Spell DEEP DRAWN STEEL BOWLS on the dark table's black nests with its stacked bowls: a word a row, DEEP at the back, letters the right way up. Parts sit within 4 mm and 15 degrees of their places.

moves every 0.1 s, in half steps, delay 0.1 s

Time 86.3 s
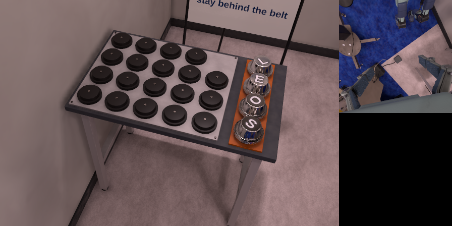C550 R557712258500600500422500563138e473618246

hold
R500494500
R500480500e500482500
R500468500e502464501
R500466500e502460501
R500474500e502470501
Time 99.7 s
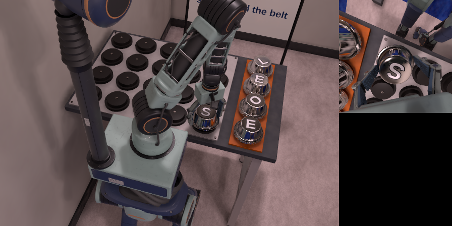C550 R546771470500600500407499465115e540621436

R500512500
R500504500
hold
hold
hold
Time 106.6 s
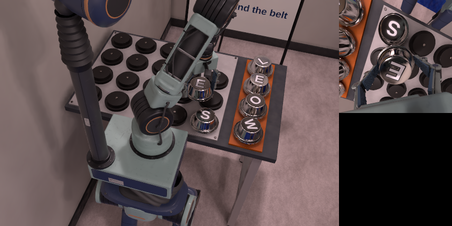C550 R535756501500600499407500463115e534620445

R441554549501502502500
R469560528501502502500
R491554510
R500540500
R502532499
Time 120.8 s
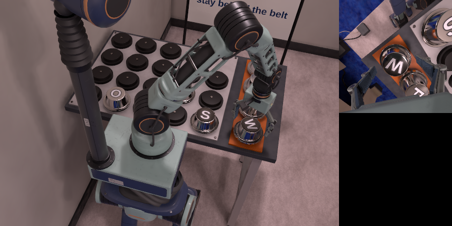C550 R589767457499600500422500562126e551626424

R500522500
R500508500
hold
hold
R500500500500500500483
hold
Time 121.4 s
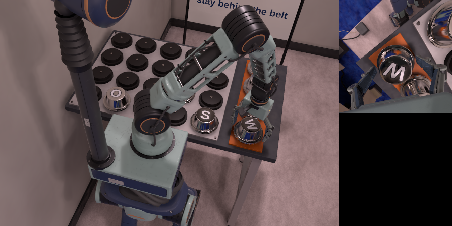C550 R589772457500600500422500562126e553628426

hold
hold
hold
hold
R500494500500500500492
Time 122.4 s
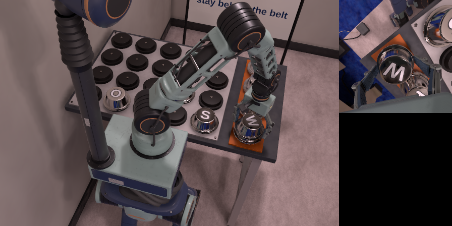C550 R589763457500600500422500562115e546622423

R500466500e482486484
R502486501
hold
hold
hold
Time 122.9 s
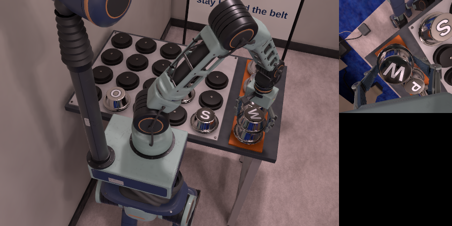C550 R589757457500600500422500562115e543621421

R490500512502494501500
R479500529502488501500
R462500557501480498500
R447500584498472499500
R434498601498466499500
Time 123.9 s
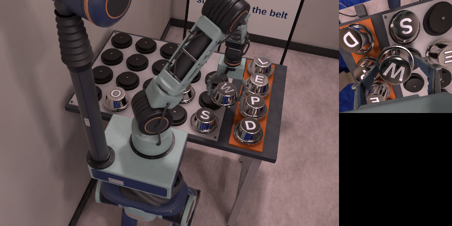C550 R563756496501600500402501519115e542623442

R426500613501460502500
R423500617501460502500
R426500613502462501500
R427504610502462499500
R438526594502464499500
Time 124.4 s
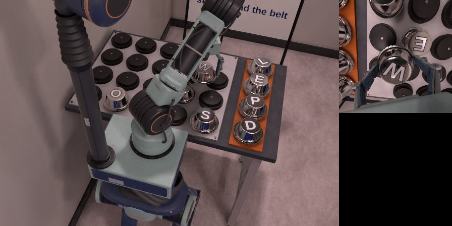C550 R543757527500600500402500482115e541632461

R454550570502470501500
R478558537502482501500e512548543
R495552509
R502542499
R501532498
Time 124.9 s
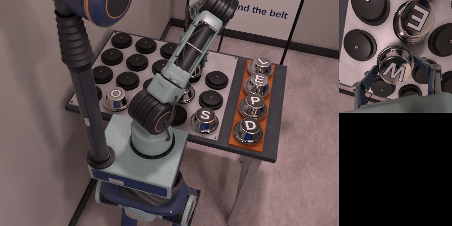C550 R534769539500600500407500464115e543644473

R500520500
R501512498
R502506499
hold
hold
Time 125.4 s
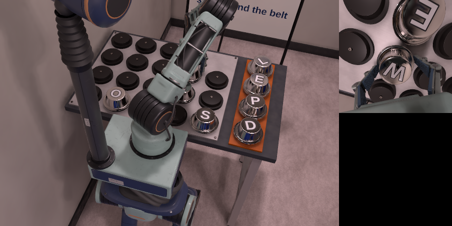C550 R534773539500600500407500464115e543645474

R500500500500500500510
hold
hold
hold
R500498500
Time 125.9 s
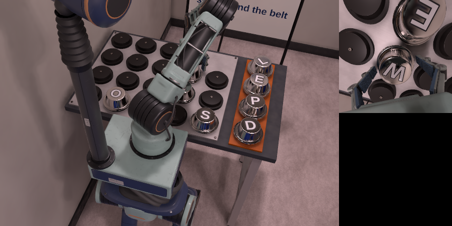C550 R534773539500600500407500464126e543645474

R500490500
R500478500
R500462500
R505448497
R535442490
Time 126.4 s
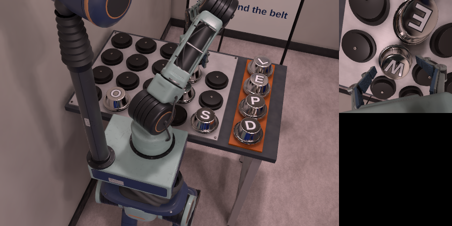C550 R535766539500600501407500464126e542641471

R567446479
R597462469
R611480465e546504453
R618494461
R620500461
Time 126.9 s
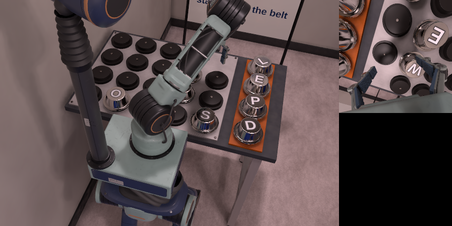C550 R560757531500600501407500464126e551639458

R618500463
R615500464
R618500463e540528470
R618500463e542534471
R609500464
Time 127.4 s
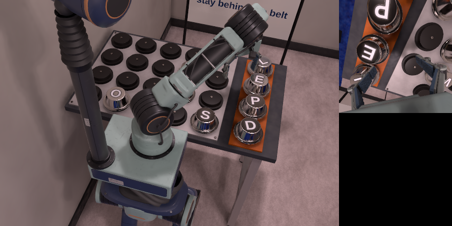C550 R592757521499600501407499464126e562646449

R593500470
R567500479
R541502487
R520500496
hold
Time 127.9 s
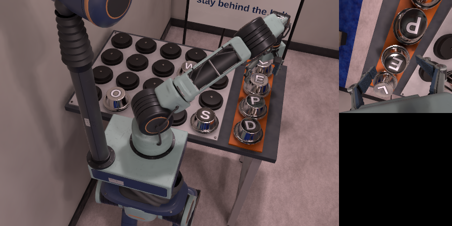C550 R608757516499600501407500464126e567651447

R500500500
hold
hold
hold
R496534505
R491566510
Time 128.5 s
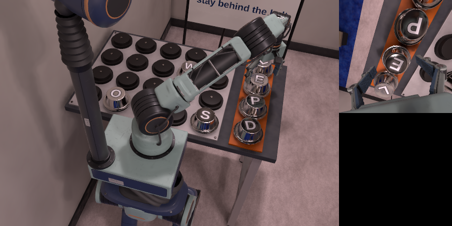C550 R608757516500600501407500464126e568652448

R493568508
R497544503
R500522500
R501512498
hold
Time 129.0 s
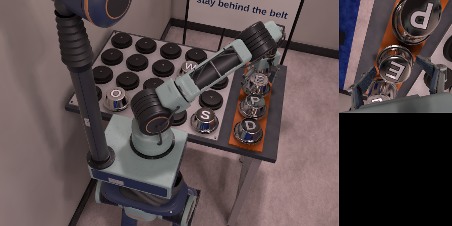C550 R607770517500600500407500464126e569657450

hold
hold
R500498500498500499483
hold
R499500502
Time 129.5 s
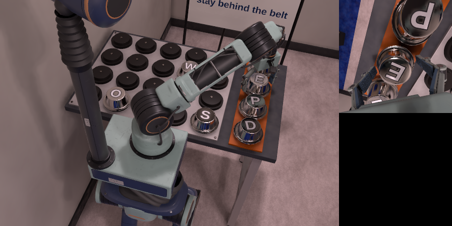C550 R607770517500600500407500464117e569657451

hold
hold
hold
R500496500502500501492
R500486500
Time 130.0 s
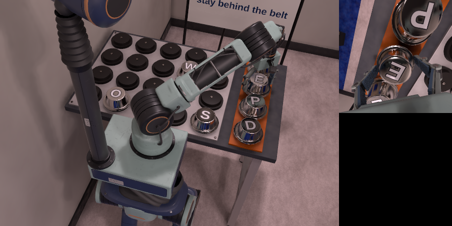C550 R607770517500600500407500464116e569657451

R500468500500500500500
R500450500e493480488
R500444500
R500452500
R500470500
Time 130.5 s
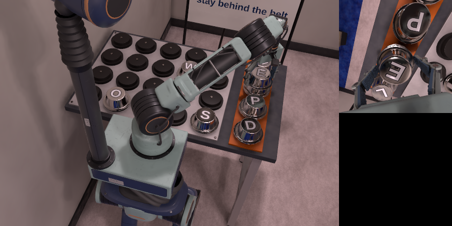C550 R607759517500600500407500464116e567652448

R500486500
hold
R500500500
hold
R493500504
R481500513
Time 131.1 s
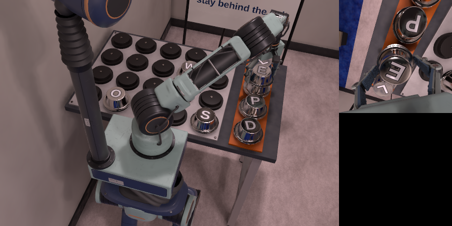C550 R607757517500600500407500464116e567651448

R458500529
R430500546500498500500
R406498561
R396498569
R388500573e467494548
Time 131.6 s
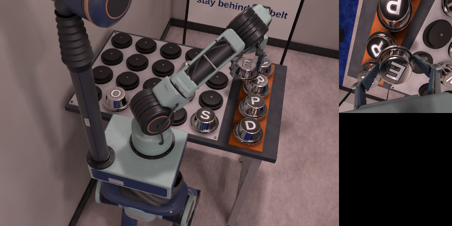C550 R587757530500600500407500463116e560647457

R386500574500498500500e466500550
R388500575
R387500577501498502500
R385500576
R386500574
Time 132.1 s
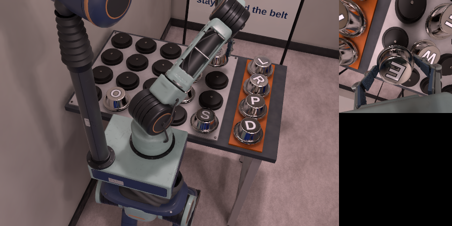C550 R557757550500600500407500462116e549649472

R385500576
R388500575500498500500e448526562
R390500573e447532559
R388500575502498501500e438536561
R396516569e439542557
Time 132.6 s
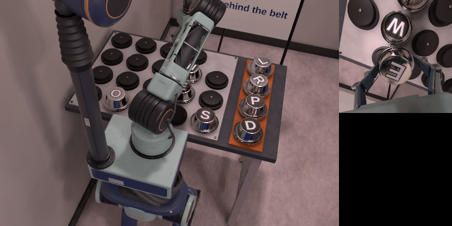C550 R526757571500600499408499461116e533656489

R417540552e451550550
R452556534
R481556515
R497548503
R502536499
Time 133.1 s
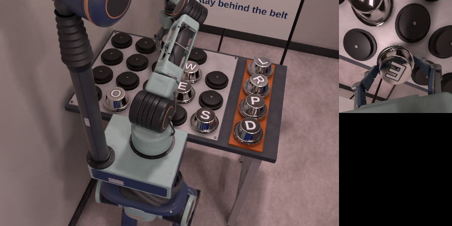C550 R513770579500600500408499461116e525667498

R502526499
R500518500
R500508500
hold
hold
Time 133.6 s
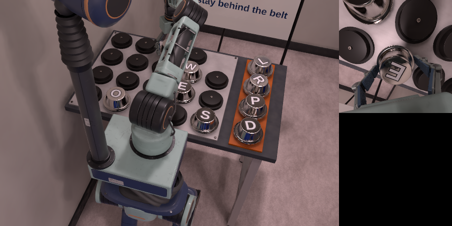C550 R514774579500600500408500461116e525669499

R500502500500500500510
hold
hold
hold
R501494498
R501486498
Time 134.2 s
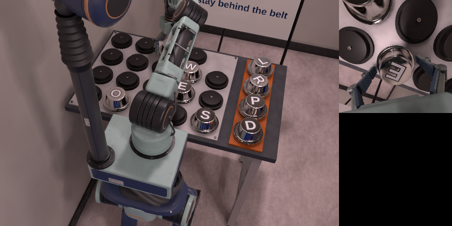C550 R514774579500600500408500461126e525669498

R500470500
R502454501500504500500
R520442496500510500500
R553440483498514499500
R587450474500518500500
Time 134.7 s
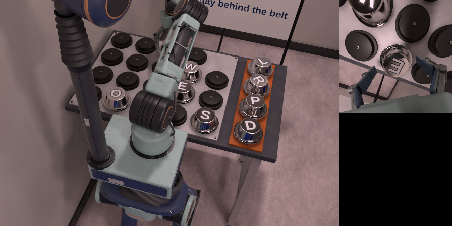C550 R517763578500600500406500465126e527662495

R609470466500522500500e555478462
R620488463498522499500
R622496464498522499500
R622498464500522500500
R622500464500522500500
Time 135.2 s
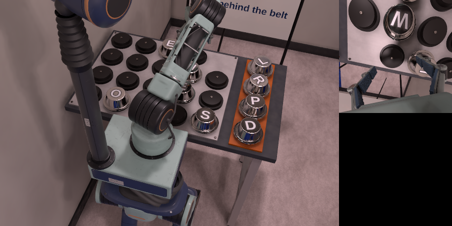C550 R547757569500600500401500485126e541658485

R622500462500522500500
R622502462500522500500
R622500462500522500500e545524476
R622500464500522500500e543534482
R622500464499522498500e538540486
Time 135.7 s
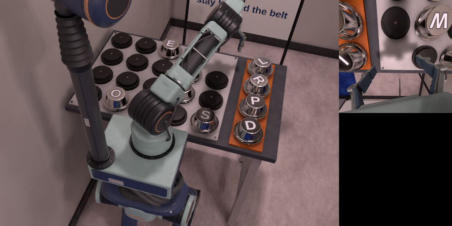C550 R580757558499600500400499506126e553663478

R624500462499522498500e531548493
R615500464500522500500
R604502469500520500500
R585502475501514496500
R557502484502510494500
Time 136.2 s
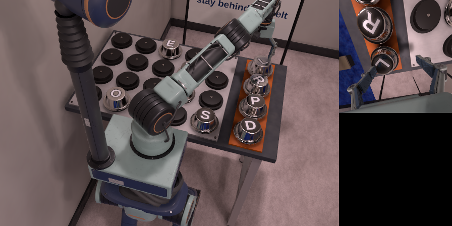C550 R611757549499600500403499525126e560679479

R532498491
R513500498501502498500
hold
R500500500501500498500
hold
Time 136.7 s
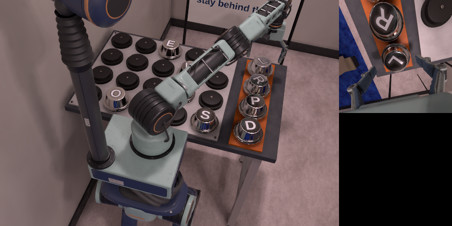C550 R617757547501600501404500528126e560681479

hold
R499500502
hold
hold
R500538500
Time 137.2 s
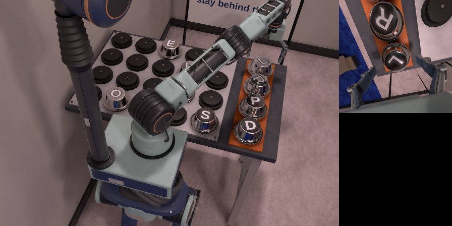C550 R617757547502600501404501528126e560681479

R499574502500502500500
R499574502
R499546502
R500522500
R500510500
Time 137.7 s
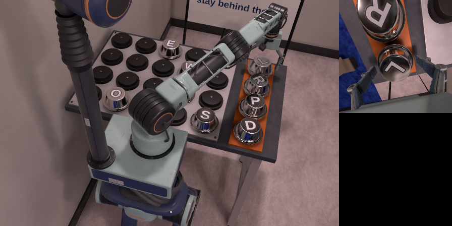C550 R617771547501600501404501529126e561688479

hold
hold
hold
hold
R500500500500500500482
hold
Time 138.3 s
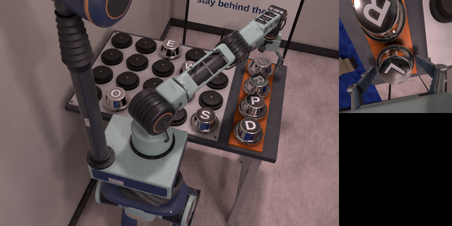C550 R617771547502600501404501529126e561687479

hold
hold
hold
hold
R500494500
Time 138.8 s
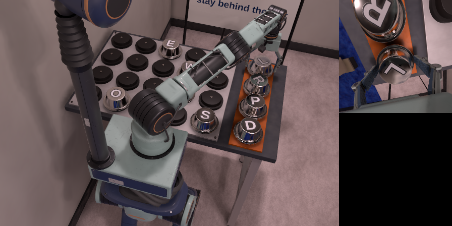C550 R617771547501600501404501529116e561687479

R500484500
R500466500
R500448500
R500440500
R500448500
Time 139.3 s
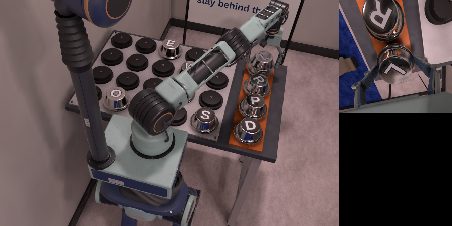C550 R617761547502600501404501529116e561682479

R500468500
R500484500
hold
hold
hold
R488500490499504502500
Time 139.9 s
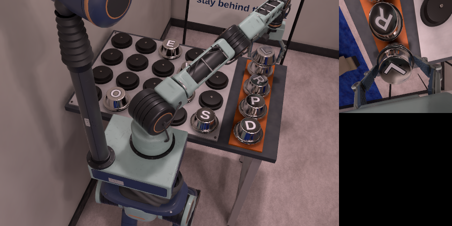C550 R617757548501600501404501529116e560681479

R477500480497508503500
R463498470498512501500e512426453
R449498462499516502500
R435496451501518502500
R419498438499524502500
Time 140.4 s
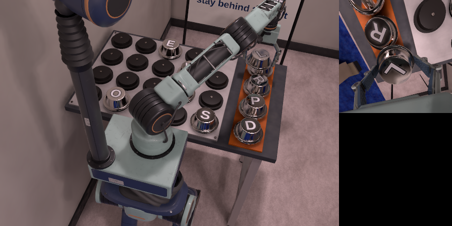C550 R608757540501600500408501539116e562660467

R404500425499530502500
R397500419499530502500
R395500418499530504500
R395502420497532503500
R397502421497532503500
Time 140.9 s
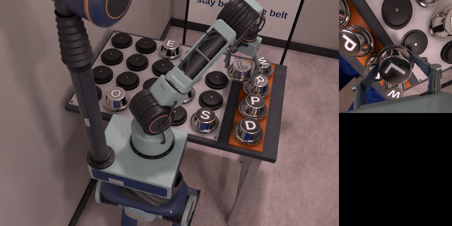C550 R582757520501600501422500563116e550634453

R397502421497530503500e446440465
R402510424499530502500e450452470
R424534441499526502500e467476492
R446554458497520503500
R475556480497512503500
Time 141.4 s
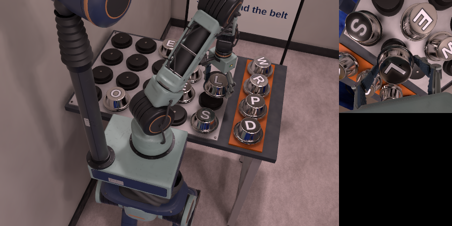C550 R558762501501600501442500582116e539624449

R492550493
R498540499500500500500
R499532502
R499518502
R500510500
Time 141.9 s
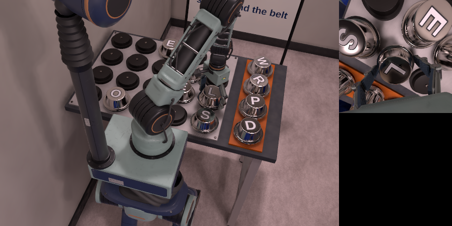C550 R555773500500600500445500584116e542629455

hold
hold
R500502500502500501510
hold
hold
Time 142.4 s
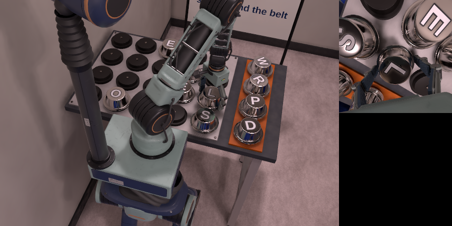C550 R555774500500600500445500584122e542629455

hold
R500498500
R500490500
R500476500
R502458501
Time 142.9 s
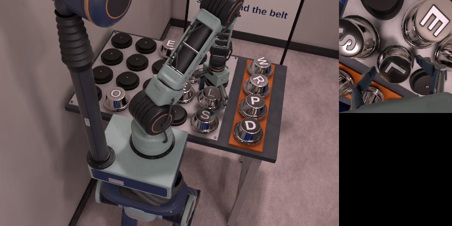C550 R555771500500600500445500584126e541628454

R514444496
R549438483500498500500
R586444472
R618468463499498502500e542508452
R631490460e558526461
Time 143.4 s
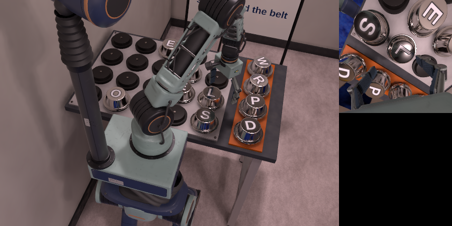C550 R572758495500600501444499583126e542624442

R629500460e557532469
R612500463498498499500e547530477
R581500472499498498500e534522485
R548502485
R521500494
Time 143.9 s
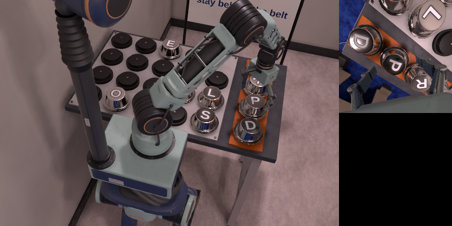C550 R598758487499600500443499582126e554631436

R506500500
hold
hold
hold
R498534499
